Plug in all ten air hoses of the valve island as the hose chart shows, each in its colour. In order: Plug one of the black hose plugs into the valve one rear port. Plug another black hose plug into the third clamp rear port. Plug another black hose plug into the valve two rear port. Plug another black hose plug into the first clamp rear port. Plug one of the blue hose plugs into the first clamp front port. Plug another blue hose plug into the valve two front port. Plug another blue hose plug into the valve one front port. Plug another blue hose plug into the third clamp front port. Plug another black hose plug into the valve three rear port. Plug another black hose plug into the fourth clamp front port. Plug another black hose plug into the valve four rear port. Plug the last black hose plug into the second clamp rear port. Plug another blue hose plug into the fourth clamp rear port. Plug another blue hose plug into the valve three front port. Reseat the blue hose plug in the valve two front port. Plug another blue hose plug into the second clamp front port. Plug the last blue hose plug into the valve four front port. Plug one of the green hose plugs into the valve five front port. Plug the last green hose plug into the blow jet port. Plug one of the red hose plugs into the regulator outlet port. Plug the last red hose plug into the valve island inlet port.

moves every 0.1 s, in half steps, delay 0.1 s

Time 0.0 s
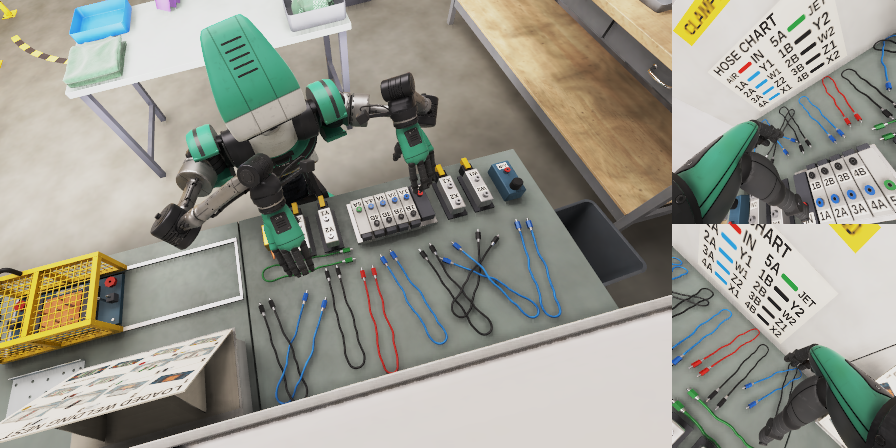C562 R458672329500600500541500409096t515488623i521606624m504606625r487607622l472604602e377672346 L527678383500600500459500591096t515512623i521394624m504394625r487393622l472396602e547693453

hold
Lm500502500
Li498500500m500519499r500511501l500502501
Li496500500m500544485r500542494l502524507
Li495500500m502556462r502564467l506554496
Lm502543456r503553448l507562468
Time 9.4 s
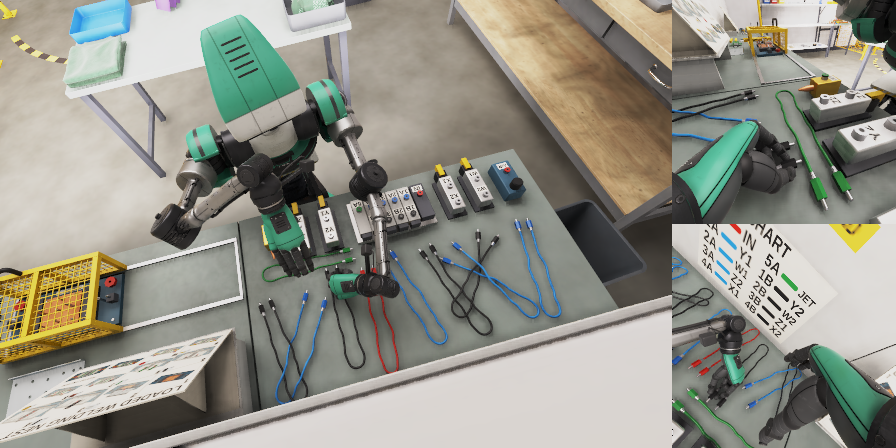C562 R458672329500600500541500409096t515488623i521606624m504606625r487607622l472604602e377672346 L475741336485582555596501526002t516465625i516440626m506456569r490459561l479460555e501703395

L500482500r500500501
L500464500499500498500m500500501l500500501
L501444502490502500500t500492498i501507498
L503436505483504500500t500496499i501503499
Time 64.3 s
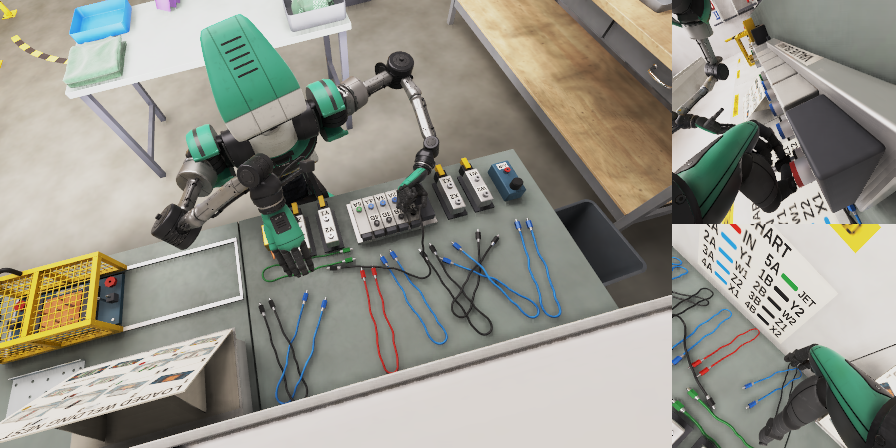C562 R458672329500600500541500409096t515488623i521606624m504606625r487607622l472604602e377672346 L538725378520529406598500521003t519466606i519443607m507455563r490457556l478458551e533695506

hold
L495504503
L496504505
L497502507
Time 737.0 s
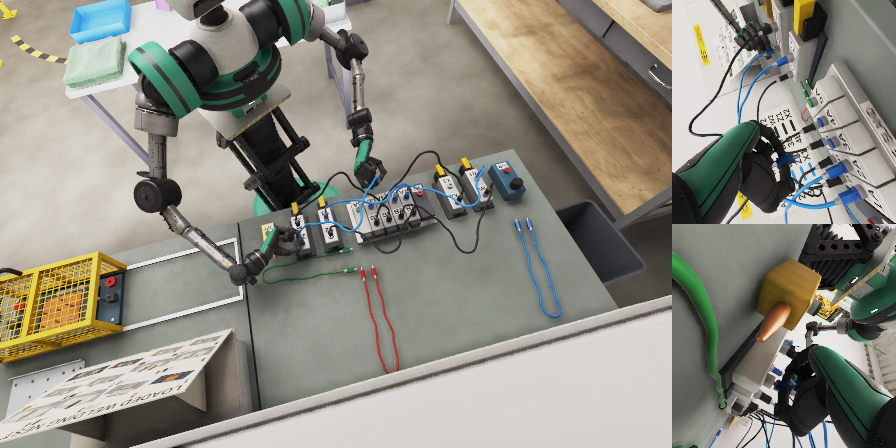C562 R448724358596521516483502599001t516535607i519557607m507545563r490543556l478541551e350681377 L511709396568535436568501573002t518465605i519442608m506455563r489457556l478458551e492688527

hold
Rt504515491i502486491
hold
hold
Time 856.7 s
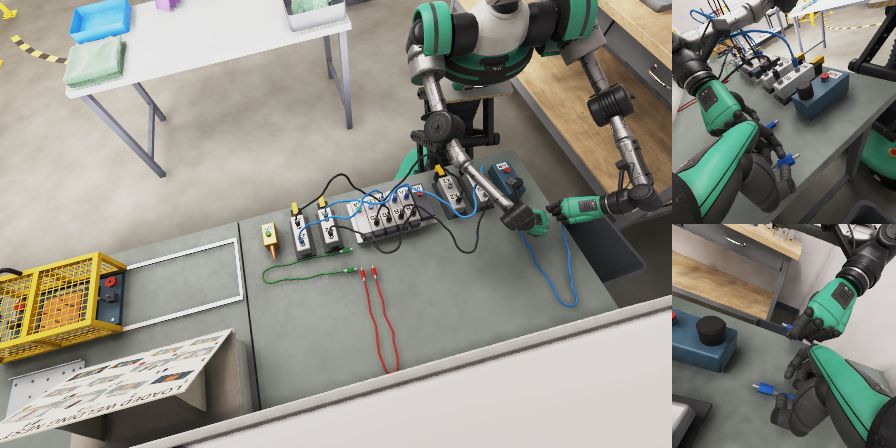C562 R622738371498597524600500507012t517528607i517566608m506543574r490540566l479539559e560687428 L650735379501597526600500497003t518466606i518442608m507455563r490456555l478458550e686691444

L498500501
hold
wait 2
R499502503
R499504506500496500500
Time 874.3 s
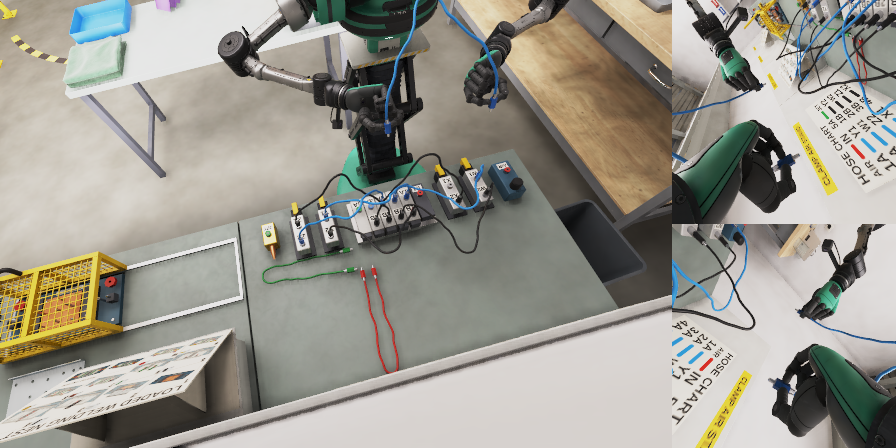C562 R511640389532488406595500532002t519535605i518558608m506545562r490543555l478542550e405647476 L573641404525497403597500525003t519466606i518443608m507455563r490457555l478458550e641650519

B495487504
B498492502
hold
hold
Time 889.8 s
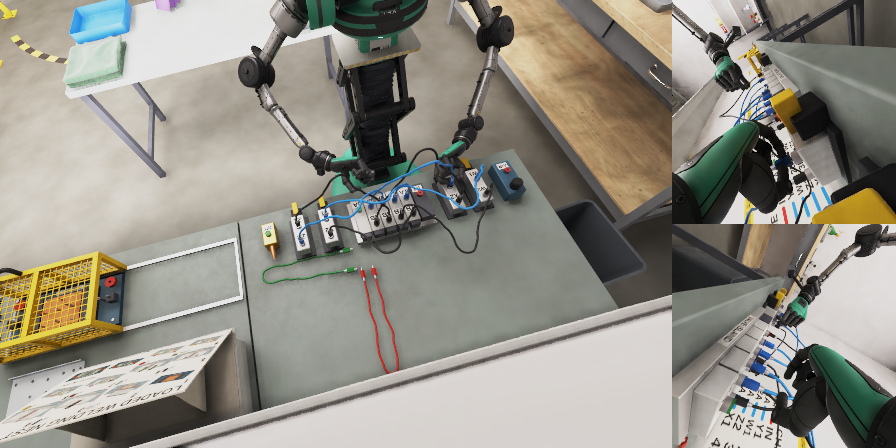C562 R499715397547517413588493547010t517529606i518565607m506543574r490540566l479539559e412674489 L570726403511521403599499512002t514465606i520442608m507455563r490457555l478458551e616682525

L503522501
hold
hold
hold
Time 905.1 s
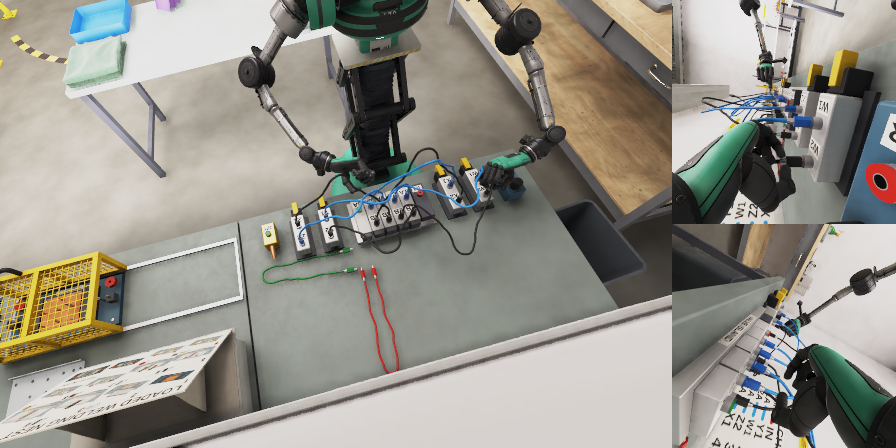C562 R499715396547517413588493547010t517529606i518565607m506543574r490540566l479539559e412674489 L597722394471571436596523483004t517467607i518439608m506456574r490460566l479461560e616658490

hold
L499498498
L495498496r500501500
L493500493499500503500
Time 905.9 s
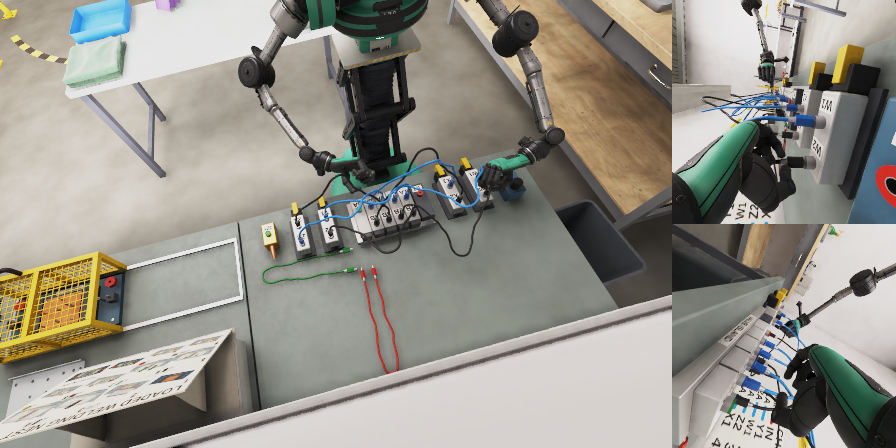C562 R500715396547517413588493547010t517529606i518565607m506543574r490540566l479539559e412674489 L596722393470571436595525483004t517467607i518439608m506456574r490460566l479461560e614658489

Lm500501500
hold
Lr499500501
Lt500499500
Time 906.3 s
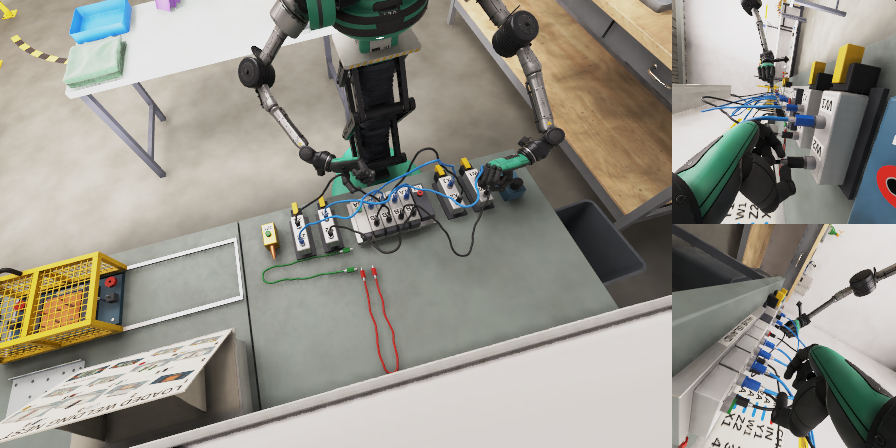C562 R500715396547517413588493547010t517529606i518565607m506543574r490540566l479539559e412674489 L596722393470571436595525483004t517467606i518439608m506457574r490460566l479461560e614658489

hold
Lt501500500i500503500
L499498498t501500500i500505500r501500500
L501498497t501500500i500505500m500499500
L501498497t500499500i501505500
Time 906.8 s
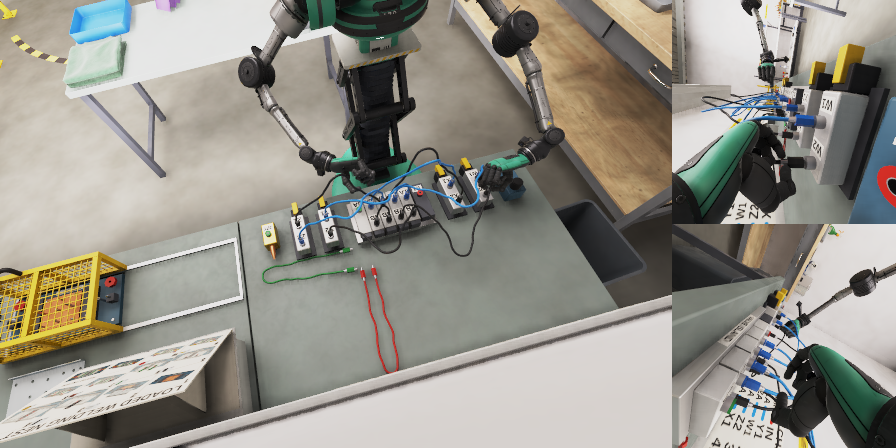C562 R500715396547517413588493547010t517529606i518565607m506543574r490540566l479539559e412674489 L596722393470571436595525483003t518468607i518442608m506457574r490460566l479461560e614658488

Li500501499
L499498498t500492497i501507496m500500499r500500498l500500499
Lt501485493i502512492m500500497r500500497l500500497
Lt502484491i503514491l501500497
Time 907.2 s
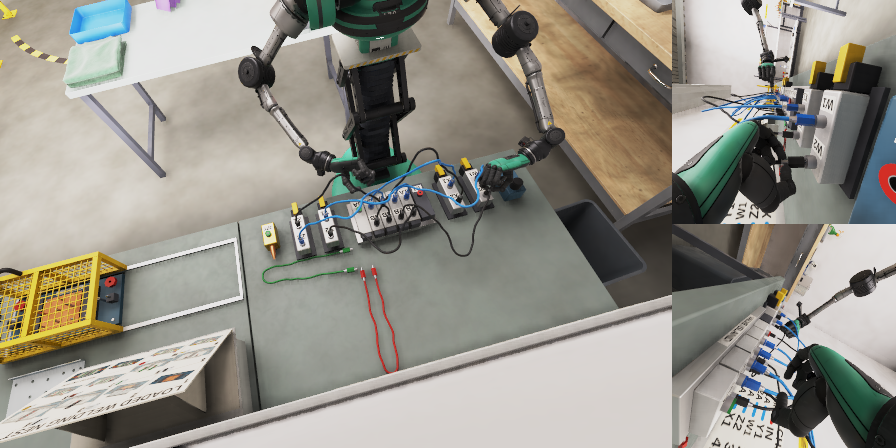C562 R500715396547517413588493547010t517529606i518565607m506543574r490540566l479539559e412674489 L596722392470571436595525483002t517467607i519444608m506457573r490460565l479461559e614658488

Lt502486492i502512493m500500497r500500497
Lt502487493i500511494m500500497r500500497l501499497
Lt503486492i502512493m500500497
Lt503483491i502513492m500500497r500500497
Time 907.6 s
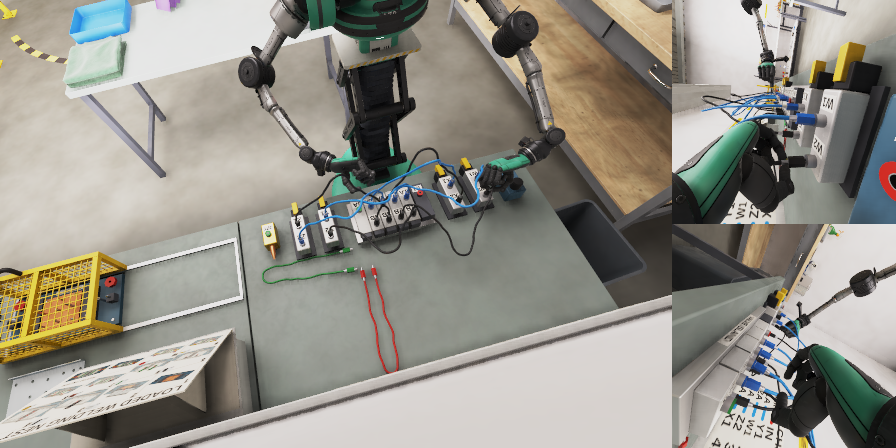C562 R500715396547517413588493547010t517529606i518565607m506543574r490540566l479539559e412674489 L596722392470571436595525483000t516466607i521446608m506457569r490460561l479460555e614658488

Lt503487493i500509494m500500497r500500497l500500498
Lt503486492i502509494m500500497l500500498
Lt504484491i503511494m500500497r500499497l500500498
Lt504482490i503513493l500499498
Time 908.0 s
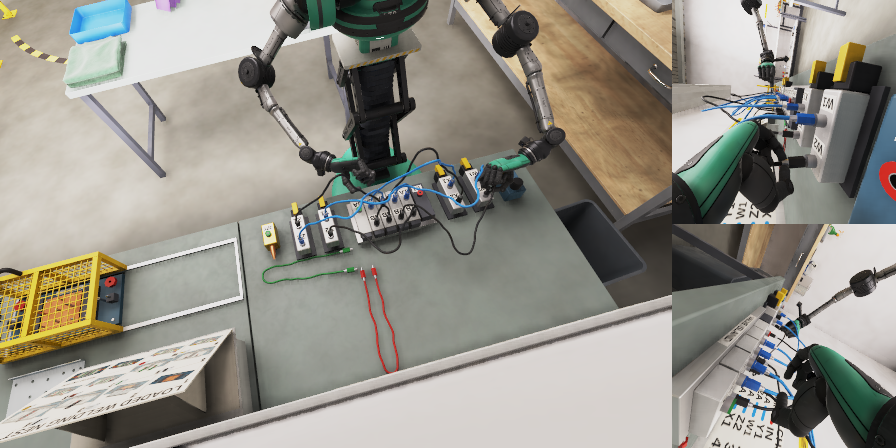C562 R500715396547517413588493547010t517529606i518565607m506543574r490540566l479539559e412674489 L596722392470571436595524483000t515466608i519447607m506456565r491460559l479460553e614658488

Lt504481488i503514491m500499498
Lt504479487i503515490r499499499
Ll500499499
L498504501t505479487r499498499
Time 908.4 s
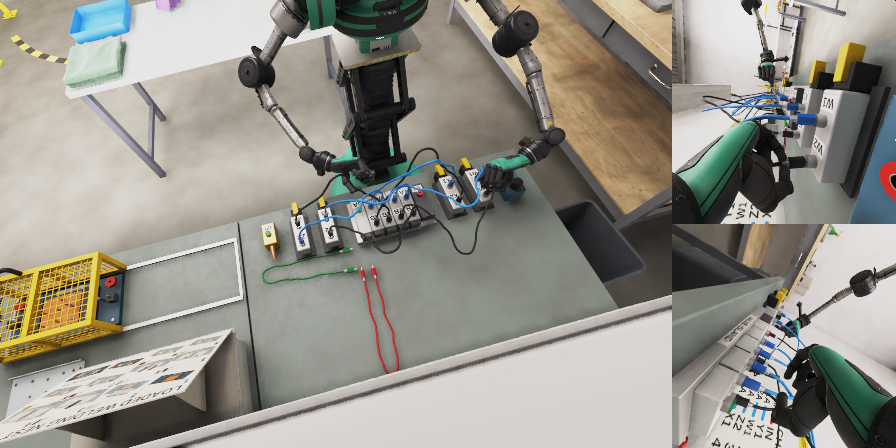C562 R500715396547517413588493547010t517529606i518565607m506543574r490540566l479539559e412674489 L596722392470571436595524483000t515466608i519448607m506455563r490459557l479459551e614658488

L498508501t505481488i503513491
L499514503t505483490i502511494
L499518503t505482489i502512493
L501520502t506480488i503513492
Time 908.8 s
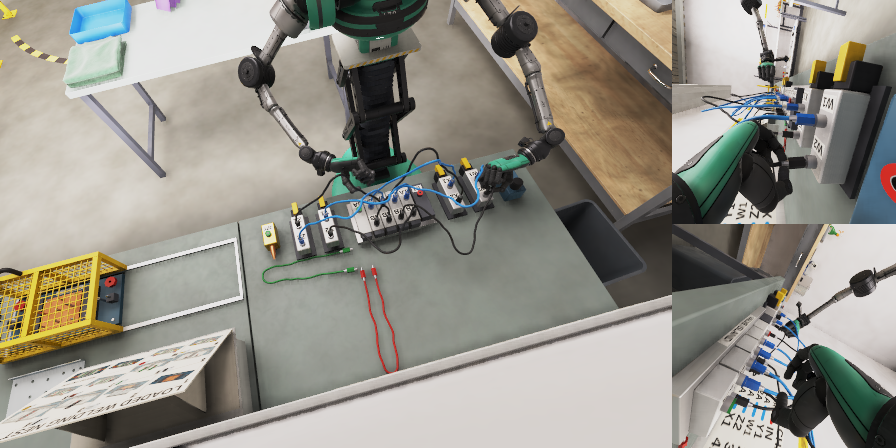C562 R499715397547517413588493547010t517529606i518565607m506543574r490540566l479539559e412674489 L596722392470570435595525483000t514466608i519448606m506455563r490457556l478458551e612658487

L501522502t506479487i503514492
L502522503
L502522503
L505522504
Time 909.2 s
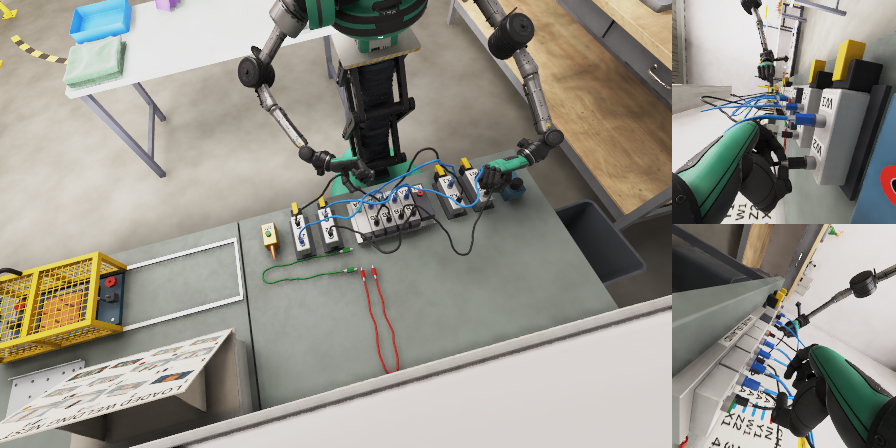C562 R499715397547517413588493547010t517529606i518565607m506543574r490540566l479539559e412674489 L595723392470570436595525483000t514464607i520449605m506455563r490457556l478458551e611658486

hold
L506524505
hold
hold
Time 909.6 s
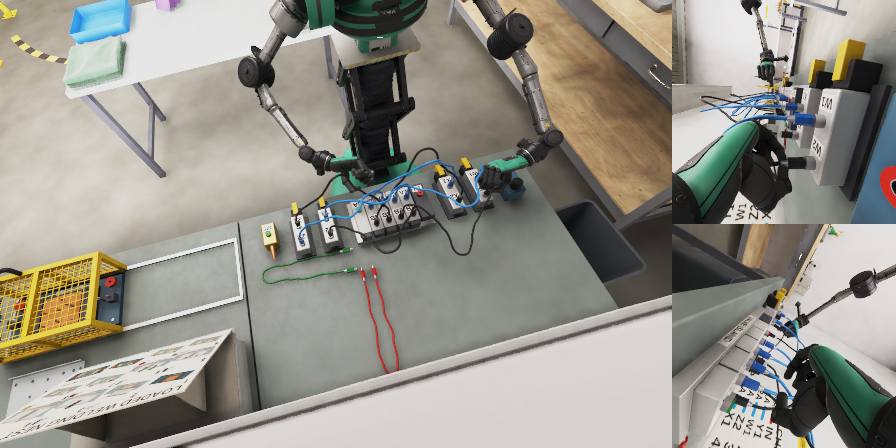C562 R499715397547517413588493547010t517529606i518565607m506543574r490540566l479539559e412674489 L595723392470570436595525483000t514464607i520449604m506455563r490457556l478458551e610658486

hold
L505524504
L505522504
L505516504
L505510504
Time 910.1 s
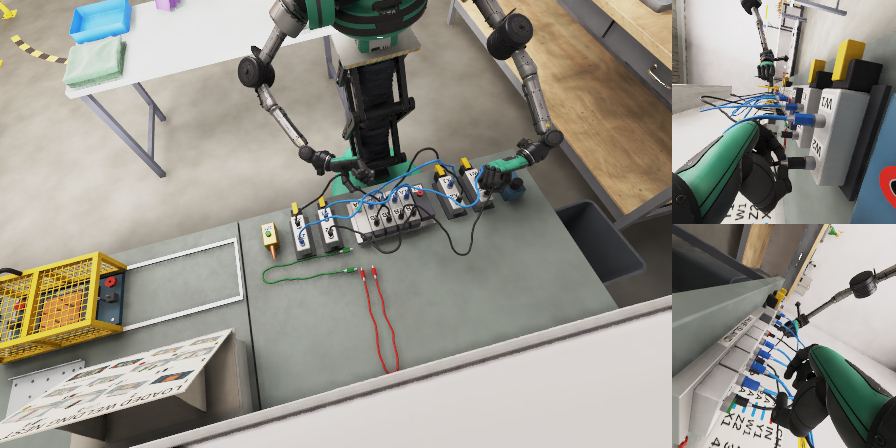C562 R499715397547517413588493547010t517529606i518565607m506543574r490540566l479539559e412674489 L595723392470570436595525483000t514464607i520449604m506455563r490457556l478458551e611658486

L504506502
L504502502
L502498503
hold
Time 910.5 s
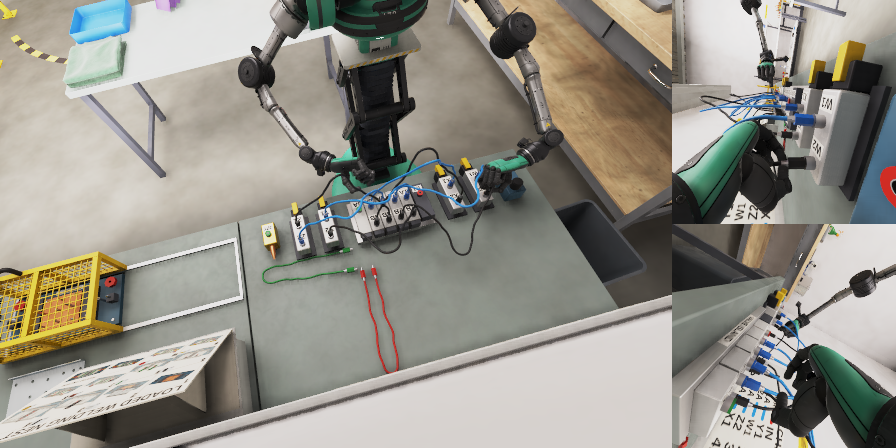C562 R499715396547517413588493547010t517529606i518565607m506543574r490540566l479539559e412674489 L595723392470571436595525483000t514464607i520449605m506455563r490457556l478458551e613658488

L503498501
hold
Lt505483489i502512494
Lt505487492i502509496
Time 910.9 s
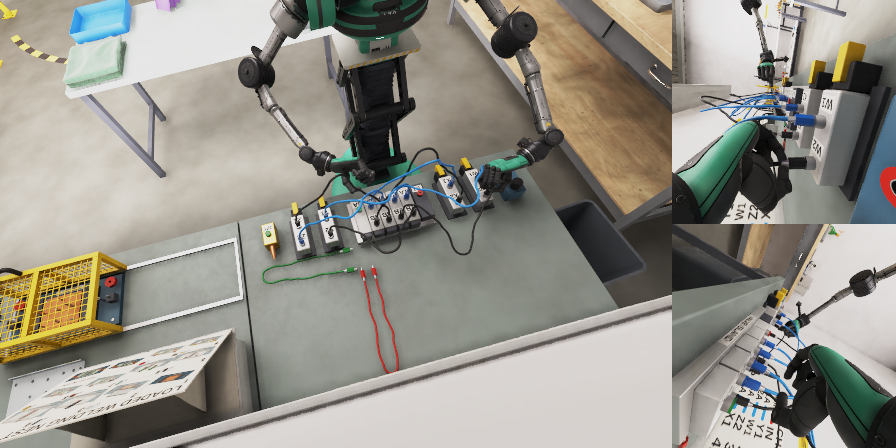C562 R499715396547517413588493547010t517529606i518565607m506543574r490540566l479539559e412674489 L595723392470571436595525483000t514464607i520449605m506455563r490457556l478458551e613658488

Lt504490495i501506499m500499499r500499499
hold
hold
Lt505488493i501507497m500500501
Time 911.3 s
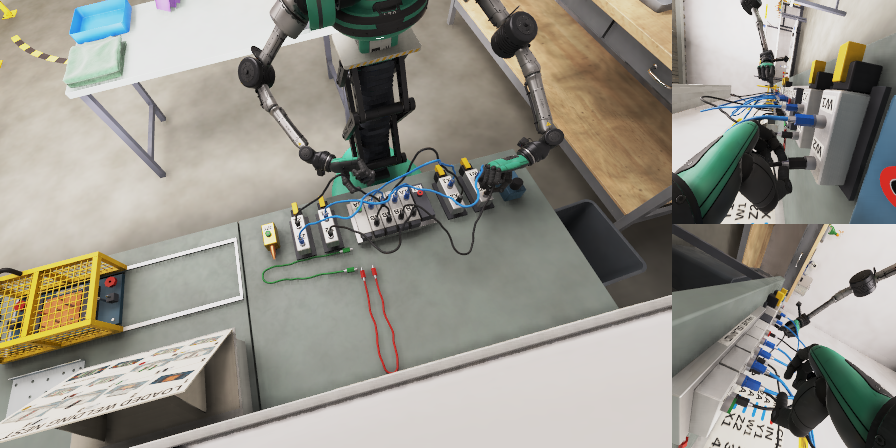C562 R499715396547517413588493547010t517529606i518565607m506543574r490540566l479539559e412674489 L595723392470571436595525483000t514465608i520449606m506454562r490457555l478458551e613658488

Lt504489494i500506498
hold
L501498502
L498496501
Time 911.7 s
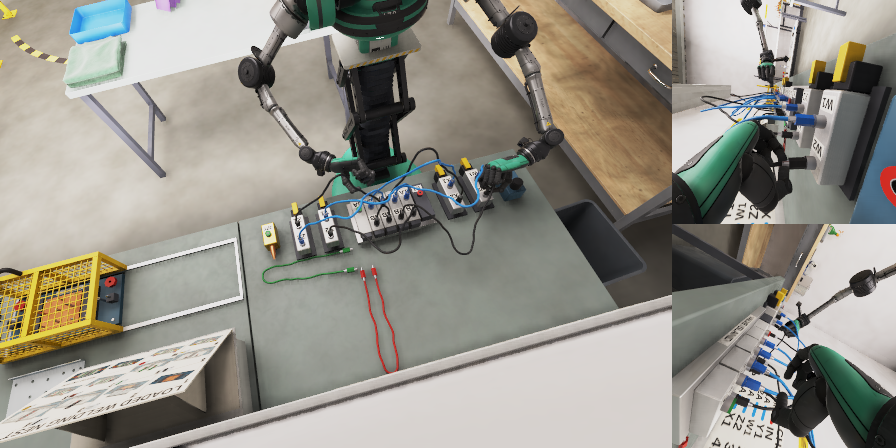C562 R499715396547517413588493547010t517529606i518565607m506543574r490540566l479539559e412674489 L596723392470571436595525483000t514465608i519449606m506455563r490457555l478458550e613658488

Lt504488493i501507497
L500494500i501506497
L500494500
hold
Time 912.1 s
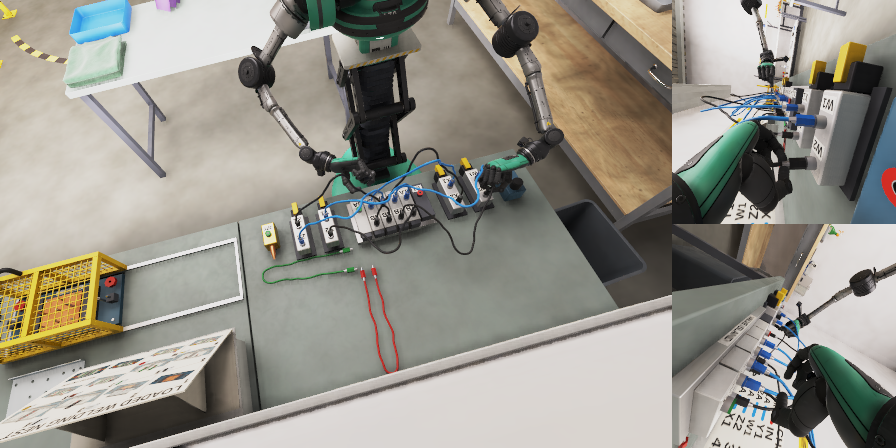C562 R500715396547517413588493547010t517529606i518565607m506543574r490540566l479539559e412674489 L595722392470571436595525483000t514465608i519449606m506455563r490457555l478458550e614658489

hold
hold
hold
hold
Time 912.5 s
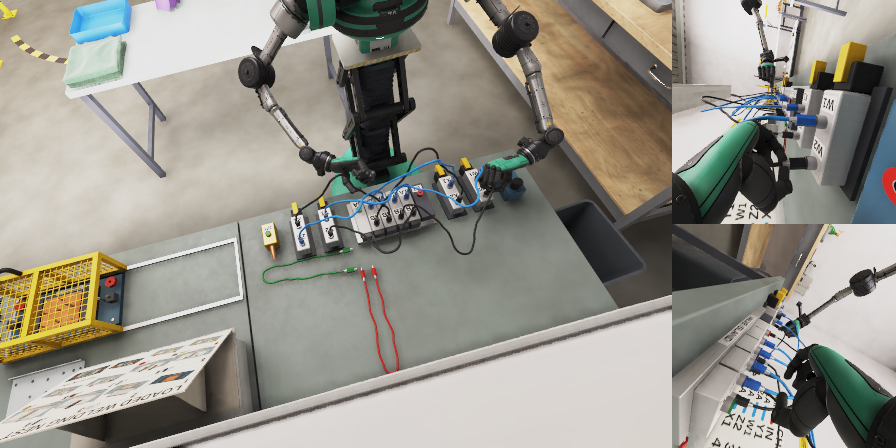C562 R500715396547517413588493547010t517529606i518565607m506543574r490540566l479539559e412674489 L595722392470571436595525483000t514465608i519449606m506455563r490457555l478458550e614658489

hold
L500492500
L500490500
L500490500i501507497
L500488500t505485492i502508496
Lt505484490i502510494
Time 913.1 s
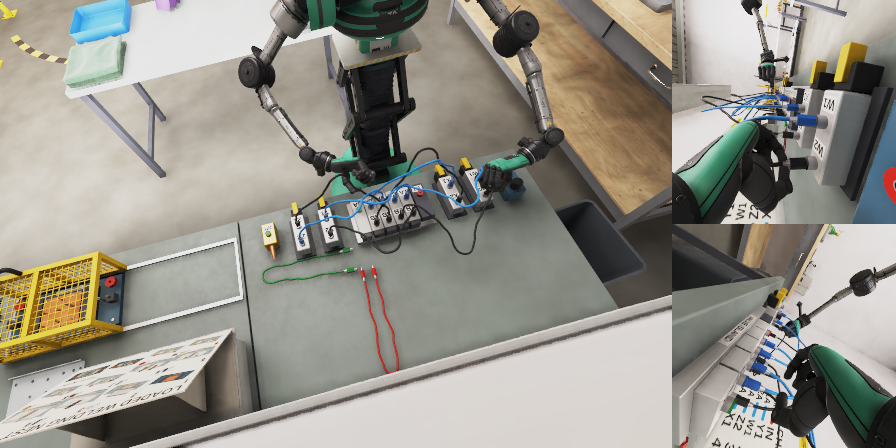C562 R500715396547517413588493547010t517529606i518565607m506543574r490540566l479539559e412674489 L595722392470571436595525483000t514466608i520449607m506455563r490457555l478458550e614658489

Lt505481489i502512493
Lt505479487i503513491
Lt505478486i503514490
hold
hold
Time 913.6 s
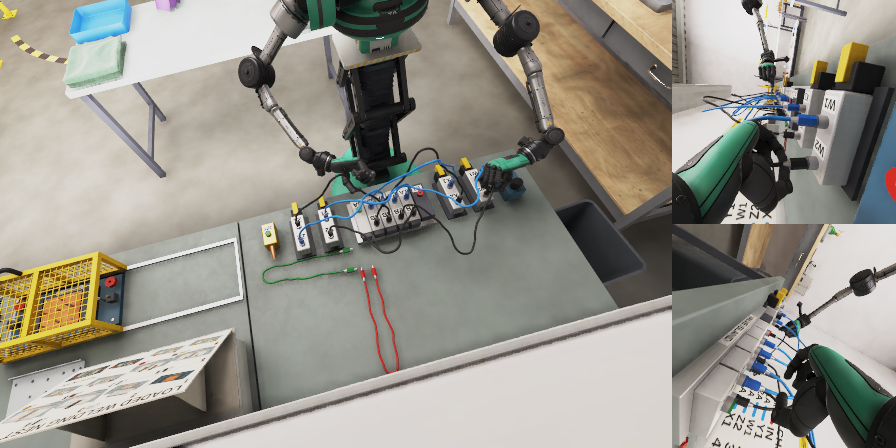C562 R500715396547517413588493547010t517529606i518565607m506543574r490540566l479539559e412674489 L595722392470571436595525483000t515465609i520450607m506455563r490457555l478458550e614658489

L499498503
L499508506
L498516508
L500522507
L500526507t506480488i503513492
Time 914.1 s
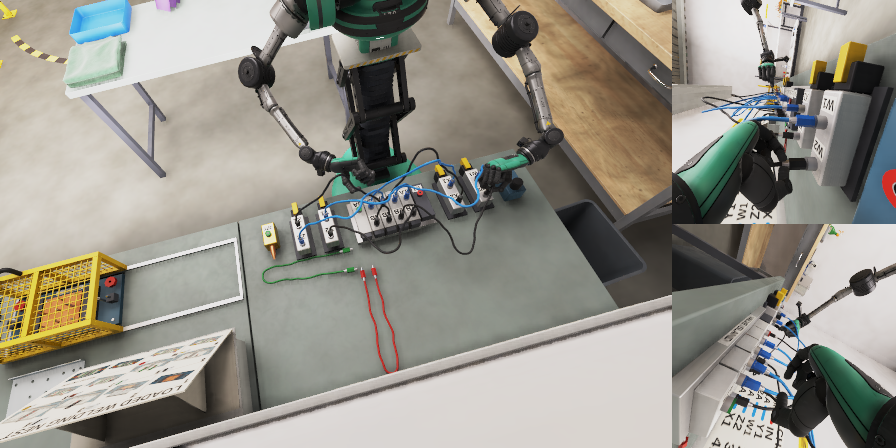C562 R499715397547517413588493547010t517529606i518565607m506543574r490540566l479539559e412674489 L595722393470570435595525483000t514465608i520450606m506455563r490456555l478458550e613658488

L502528506t506478487i503514491
hold
L502526506
Li503515492
